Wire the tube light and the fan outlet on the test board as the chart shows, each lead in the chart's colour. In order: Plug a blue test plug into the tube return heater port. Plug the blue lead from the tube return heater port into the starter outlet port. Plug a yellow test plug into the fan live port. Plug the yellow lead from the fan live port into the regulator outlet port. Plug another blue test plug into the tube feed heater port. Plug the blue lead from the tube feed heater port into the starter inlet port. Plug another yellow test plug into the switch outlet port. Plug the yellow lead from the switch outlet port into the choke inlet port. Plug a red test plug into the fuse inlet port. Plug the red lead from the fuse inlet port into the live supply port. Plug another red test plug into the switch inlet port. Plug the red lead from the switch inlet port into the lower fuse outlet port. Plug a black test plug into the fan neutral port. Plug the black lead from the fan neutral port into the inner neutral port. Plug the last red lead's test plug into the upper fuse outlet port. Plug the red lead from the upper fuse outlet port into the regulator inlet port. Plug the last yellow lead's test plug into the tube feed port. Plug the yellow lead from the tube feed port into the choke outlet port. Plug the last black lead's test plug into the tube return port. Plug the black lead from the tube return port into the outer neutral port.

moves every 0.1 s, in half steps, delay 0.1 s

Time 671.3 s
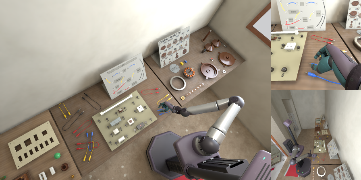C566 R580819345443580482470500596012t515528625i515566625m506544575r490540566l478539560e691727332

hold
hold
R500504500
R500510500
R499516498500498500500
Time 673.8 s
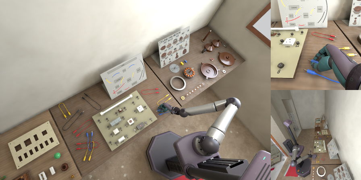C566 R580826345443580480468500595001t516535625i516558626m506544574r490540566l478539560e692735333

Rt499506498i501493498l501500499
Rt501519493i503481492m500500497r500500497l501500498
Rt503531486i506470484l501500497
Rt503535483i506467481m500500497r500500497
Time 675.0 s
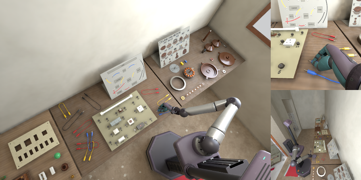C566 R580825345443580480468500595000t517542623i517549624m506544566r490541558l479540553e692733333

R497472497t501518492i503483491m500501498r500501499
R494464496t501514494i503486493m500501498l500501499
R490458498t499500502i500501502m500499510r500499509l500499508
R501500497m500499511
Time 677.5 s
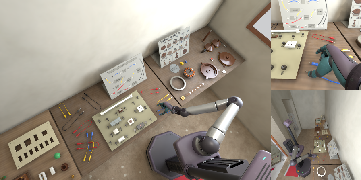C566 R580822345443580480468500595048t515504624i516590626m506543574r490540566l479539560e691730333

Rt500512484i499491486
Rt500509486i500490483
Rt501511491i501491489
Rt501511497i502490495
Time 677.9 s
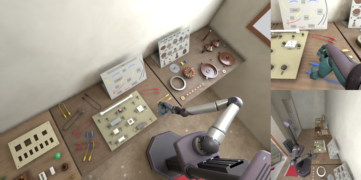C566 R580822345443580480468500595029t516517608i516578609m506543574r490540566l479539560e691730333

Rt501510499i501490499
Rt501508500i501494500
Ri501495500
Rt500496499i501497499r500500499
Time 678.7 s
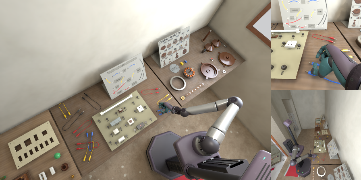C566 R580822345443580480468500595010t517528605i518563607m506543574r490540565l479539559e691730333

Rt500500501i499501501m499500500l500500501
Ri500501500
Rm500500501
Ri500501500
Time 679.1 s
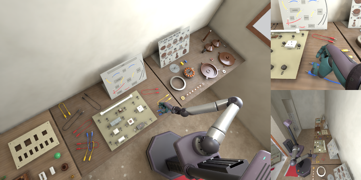C566 R580822344443580480468500595011t517528606i518566608m506543574r490540566l479539559e691730333

hold
Rl500500499
hold
hold
hold
R501498497
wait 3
Ri500500501
Rt501497505i499505507
Rt500486514i497518515
Rt500472517i497532515
Rt500467512i499530509
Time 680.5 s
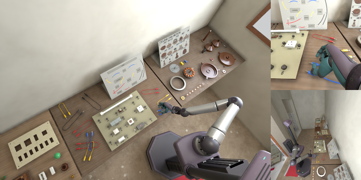C566 R580821344443580480468500595025t518520616i515578620m506543575r490540566l479539559e691730333

Rt500474504
Rt498487499i501509498
Rt497494499
Ri500503499
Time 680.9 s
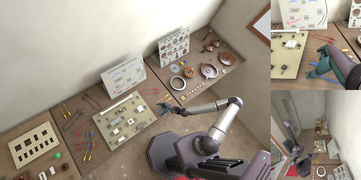C566 R580821344443580480468500595068t517490624i515603625m506543575r490540566l479539559e691730333

hold
Rt500511501i500493500
Ri500488501
Rt500515501i500487501
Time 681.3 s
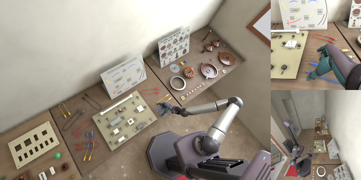C566 R580821344443580480468500595063t515494624i515599625m506543575r490540566l479539559e691730333

Rt500512500i500487500
Rt500512500i500487500
Rt500513500i500488500
Rt500512500i500488500
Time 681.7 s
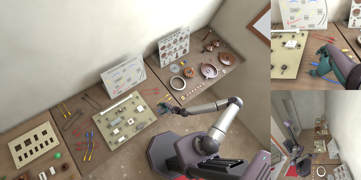C566 R580821344443580480468500595039t515509624i515582625m506543575r490540566l479539559e691730333

Rt500510500i500488500
Rt500509500i500488500
Rt500509500i500493500
Rt500510500i500495500
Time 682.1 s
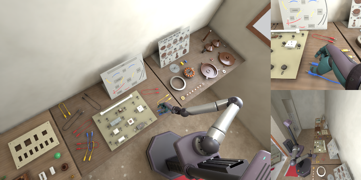C566 R580821344443580480468500595022t515520625i515570626m506543574r490540566l479539559e691730333

Rt500503499i500495499
Rt501513496i502483495m500500497r500500498l500500498
Rt500505499i500494499m500500499r499500500l501500500
Rt501516496i502487496m500500498r500500498l500500498
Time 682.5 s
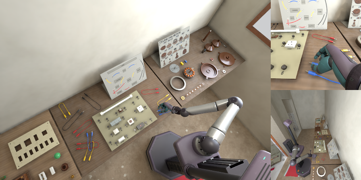C566 R580821344443580480468500595003t516532623i516557623m506543573r490540565l479539558e691730333

Rt500499501i500503501m500500501r500500501l500500501
Rt499494502i498508502m500500502r500500501l500500501
Ri498511503r500500502
hold
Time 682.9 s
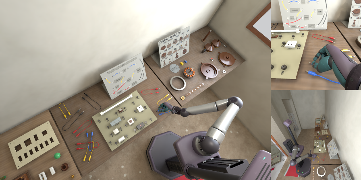C566 R580821344443580480468500595003t515533623i516560624m506543574r490540565l479539559e691730333

hold
R499504498
R501508497500498500500
R501516497500496500500
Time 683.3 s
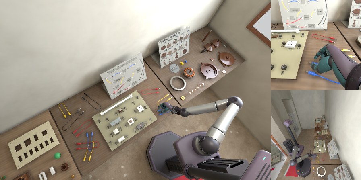C566 R580822344443580480467500595009t515530624i515563625m506543575r490540566l479539559e691731333

R501520497500494500500
R501520497500492500500
R501518497
R501514497500494500500
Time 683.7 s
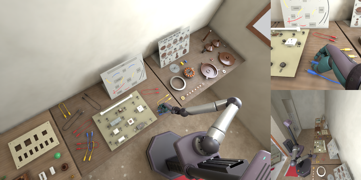C566 R580825344444580478464500593009t515529624i515563625m506543575r490540566l479539559e692733333

R499510498
hold
hold
hold
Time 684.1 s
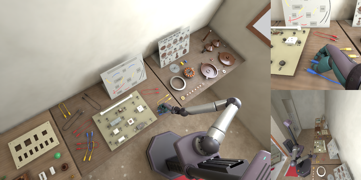C566 R580826344444580477462501593009t516529624i515563625m506543575r490540566l479539559e692734333

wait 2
R499504498495500498500t499506500i500496500
R497504499489500496500
hold
R498506496494500496500t499505500i500496500
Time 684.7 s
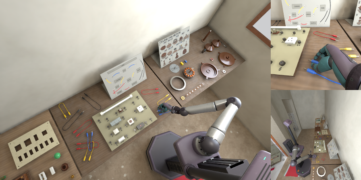C566 R580826345445580474462504593003t515534625i516561625m506543575r490540566l479539559e690731334

Rt500505500i500496500
Rt500505500i500496500
R499506494t500502499i500498499
Rt501505498i501494498m500500498r500500499l500500499
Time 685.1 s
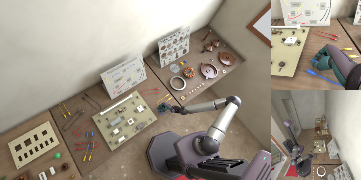C566 R580826345446580474463505593000t515537625i516560626m506543575r490540566l479539559e689730335

Rt500508497i501491497m500500497r500500497l501500497
hold
Rm500500497r500500497
Rm500500497r500500497l501500497
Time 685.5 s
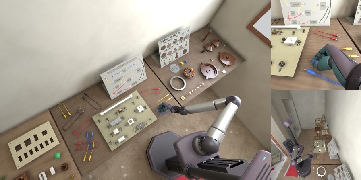C566 R580826345446580473462505593000t515538624i516559625m506543572r490540563l479539557e689730335

Rt501508497m500500497
Rm500500497r500500497
Rm500500497r500500497l500500498
hold
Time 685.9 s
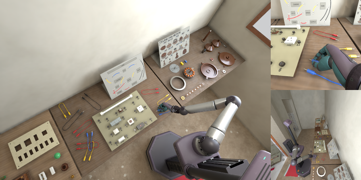C566 R580826345446580473462505593000t515538624i516559625m506544568r490540560l479539554e689730335

Rm500500497r500501498l500501498
hold
R499504494m500500497r500501498
R499500494
R499498494m500501498r499501499l500501499
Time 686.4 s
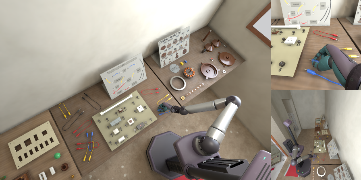C566 R580826345446580473462505593000t515538624i516559625m506544564r491541557l479540552e689730335

R499494494
R500490496
R501484497t500506499i501493498r500502499l500501500
R500480500t501503499i501495498m500500501r500501500l500500501
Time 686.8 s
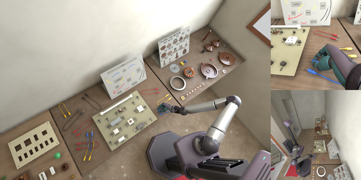C566 R580825344446580473462506592000t515538624i516559625m506545563r490542556l478541551e688728335

R499478498i501496499m500499502r500500502l500500502
R501476497t501504499m500499503r500499503l501499502
R501474497m500499503l501499502
R502474499
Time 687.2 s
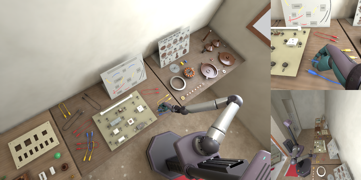C566 R580821344446580473462506592000t515537624i516559625m506544566r490541559l479541553e688724334

R500476500
R500482500
hold
hold
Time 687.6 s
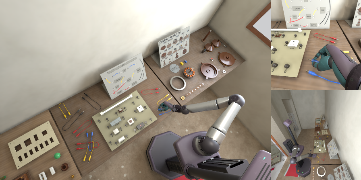C566 R580818344446580473462506592000t515537624i516559625m506544567r490541559l479540554e687720333

hold
hold
hold
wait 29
R498486501502500495500
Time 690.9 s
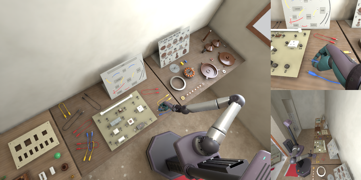C566 R580818344446580473462506592000t515537624i516559625m506544567r490541559l479540554e688720333

R496472502505498491500
R493454505508496483500
R490440507510494478500
R489432509514492472500
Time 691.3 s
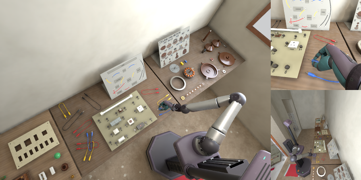C566 R580812345453585475461506592000t515537624i516559625m506544567r490541559l479540554e679706333

R487428510516492471500
R486430513516492471500
R486430513515492470500
R487434514517492469500
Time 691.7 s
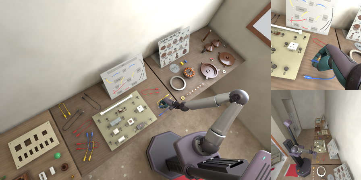C566 R578802348469593481458505591000t515537624i516559625m506544567r490541559l479540554e658682323

R487438514517492469500
R485444515518492471500
R485448515518492471500e378438393
R487456514515492474500
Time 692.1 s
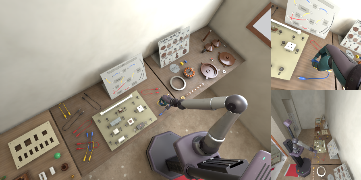C566 R576793351487599489454504589000t515537624i516559625m506544567r490541559l479540554e636667306

R488464512513494479500
R491470508512496482500
R491474508511496485500
R492474508511496485500
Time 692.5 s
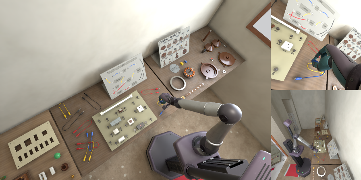C566 R575788353498600496452503588000t515537624i516559625m506544567r490541559l479540554e621662292

R492476508511494485500
R492474508511494485500
R493472509512494482500
R492468512515494478500
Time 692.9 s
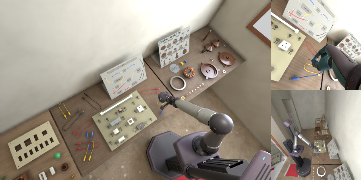C566 R573784354507600501450503586000t515537624i516559625m506544567r490541559l479540554e607663279

R488464514518494475500e410534406
R485462515520492472500t500503499m500500501r500500501l500500501
R483462516520492472500t500502499i500498499
R507504497498502505500t499502501i499499501m500500507r500499507l500499505
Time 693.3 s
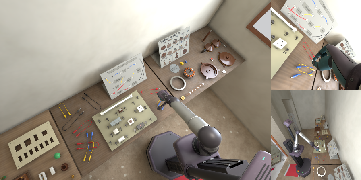C566 R571778357522597512446502584000t516541623i517555624m506543568r490541560l479540555e593669264

R513516490t499501501r500499506l500499505
Ri500499501
Rt500502500i501495500
Rt501504499i501496499
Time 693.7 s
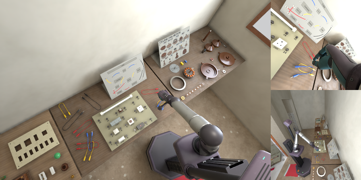C566 R573780356516598507448502585000t515541625i516555626m506543574r490540566l478539559e598666270

Rt501508497i501493497m500500497r500500497l500500497
Rt501509497i501491497l501500497
Rt501508498i501494498m500500497r500500497
Rt500504500i500499500m500500498r500501498
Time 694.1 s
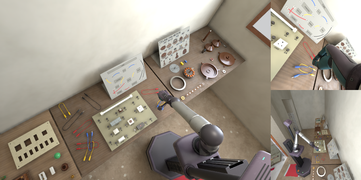C566 R572780356516598507448502585000t515540625i517551625m506544571r490540563l479539557e598666270

Rt500503499i500501500m500500501r500501500l500500501
Rt500503499i499500500m500500502r500500502
Rt501509497i501493498m500500501r500500501
Ri501492497m500500499r500500499l500500499
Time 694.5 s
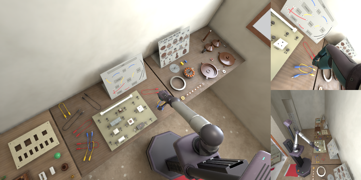C566 R572780356516598507448502585000t514540625i517552626m506543572r490541564l479539558e598666270

Rt501510497i501491497m500500497r500500497l500500498
Ri501492497m500500497r500500497l500500498
Rt501510497i501491497m500500497r500500497l500501498
Rt501508498i501493498m500500497r500501498l500501498
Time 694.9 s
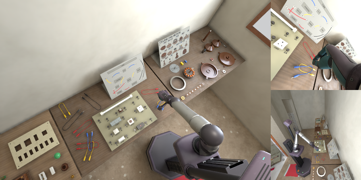C566 R572780356516598507448502585000t514541625i517551625m506544569r490541561l479540555e598666270

Rt501502499i500500501m500500501r500500501l500501500
Rt501506498i500497499m500500503r500500503l500499502
Rt501509497i501493497
Rt502511496i502489496m500500499r500501499l500500499
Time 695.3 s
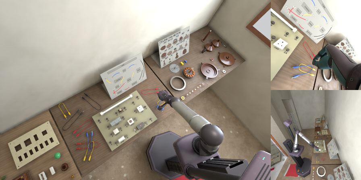C566 R572780356516598507448502585000t514542625i516552626m506543570r490541562l478539556e598666270

Rm500500497r500500497l501501498
Rr500500497
Rm500500497r500500497l501501498
Rm500500497l500501498
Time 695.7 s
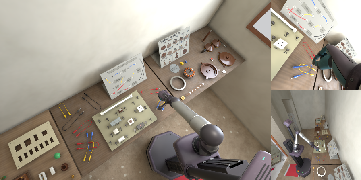C566 R572780356516598507448502585000t514542624i517552626m506544567r490541559l479540554e598666270

Rm500500497r500501497l500500498
Rm500501497l500500498
Rr499501498l500501498
Rr499501499
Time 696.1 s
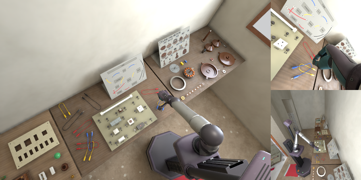C566 R572780356516598507448502585000t514542624i517552626m506544563r490542557l479541551e598666270

Rm500501499
hold
hold
hold
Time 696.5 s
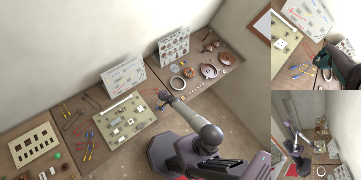C566 R572780356516598507448502585000t514542624i517552626m506545562r490543556l478542551e598666270

hold
hold
hold
hold
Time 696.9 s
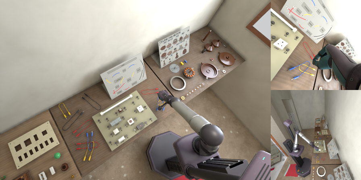C566 R572780356516598507448502585000t514542624i517552626m506545562r490543556l478542551e598666270

hold
hold
hold
hold
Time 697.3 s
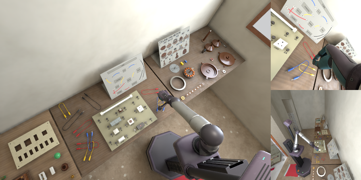C566 R572780356516598507448502585000t514542624i517552626m506545562r490543556l478542551e598666270

hold
hold
hold
hold
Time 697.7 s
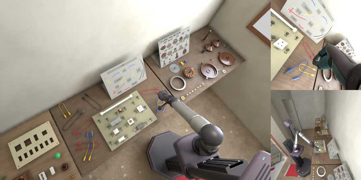C566 R572780356516598507448502585000t514542624i517552626m506545562r490543556l478542551e598666270

hold
hold
hold
hold
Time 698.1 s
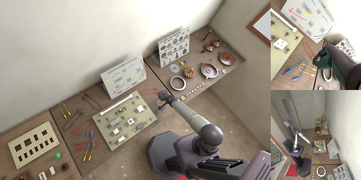C566 R572780356516598507448502585000t514542624i517552626m506545562r490543556l478542551e598666270

hold
hold
hold
hold
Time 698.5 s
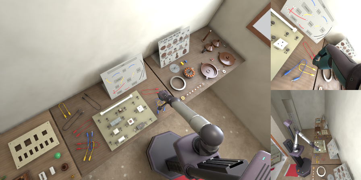C566 R572780356516598507448502585000t514542624i517552626m506545562r490543556l478542551e598666270

hold
hold
hold
hold
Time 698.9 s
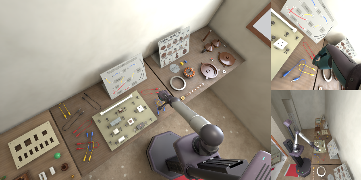C566 R572780356516598507448502585000t514542624i517552626m506545562r490543556l478542551e598666270

hold
hold
hold
hold
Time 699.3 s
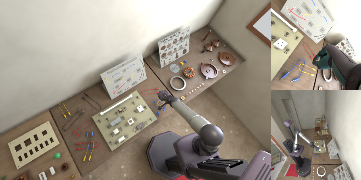C566 R572780356516598507448502585000t514542624i517552626m506545562r490543556l478542551e598666270

hold
hold
hold
hold
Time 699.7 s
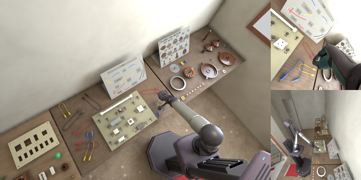C566 R572780356516598507448502585000t514542624i517552626m506545562r490543556l478542551e598666270

hold
hold
hold
hold
